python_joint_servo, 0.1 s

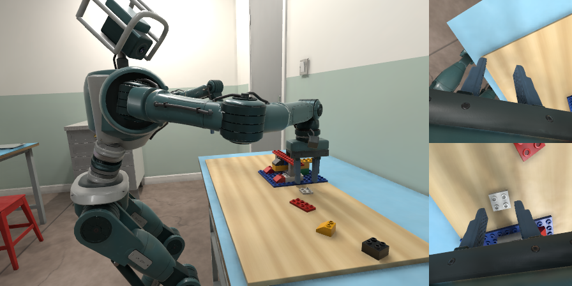R joints 76 55 -78 85 -98 89 -44, 511 -347 56, 0 0 -100, -95 30 0, 42. L joints 85 43 -76 111 -90 101 106, 418 159 142, 0 0 -100, 61 -79 0, 42. Torso joints 336. Base. Camera 20 -905 325, 33 92 -21, 94 -35 -5
right.servo_j([1.331, 0.966, -1.368, 1.478, -1.709, 1.560, -0.768])
right.gripper.move(0.042)
left.servo_j([1.478, 0.744, -1.328, 1.943, -1.569, 1.765, 1.851])
left.gripper.move(0.042)
torso.move(0.336)
base.move(0.000, 0.000, 0.000)

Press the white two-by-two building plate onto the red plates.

right.servo_j([1.321, 0.964, -1.370, 1.476, -1.714, 1.549, -0.768])
